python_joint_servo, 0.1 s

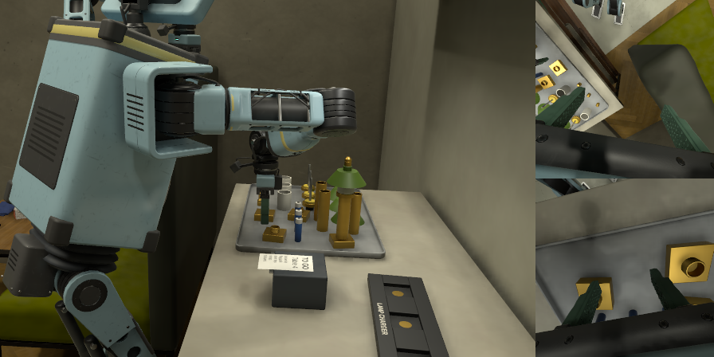R joints 109 28 -114 113 -99 71 -54, 387 -116 867, -2 -5 -100, 64 77 -5, 71. L joints 5 139 37 119 138 -79 46, 352 248 1214, 0 0 -100, 0 100 0, 110. Torso joints 467. Base. Camera -516 -1195 1382, 62 73 -28, 77 -64 4
right.servo_j([1.895, 0.492, -1.993, 1.975, -1.725, 1.240, -0.941])
right.gripper.move(0.071)
left.servo_j([0.080, 2.424, 0.645, 2.071, 2.411, -1.385, 0.811])
left.gripper.move(0.110)
torso.move(0.467)
base.move(0.000, 0.000, 0.000)

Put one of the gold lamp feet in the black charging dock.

right.servo_j([1.903, 0.506, -1.986, 1.994, -1.723, 1.241, -0.930])
left.servo_j([0.080, 2.425, 0.645, 2.074, 2.411, -1.384, 0.813])
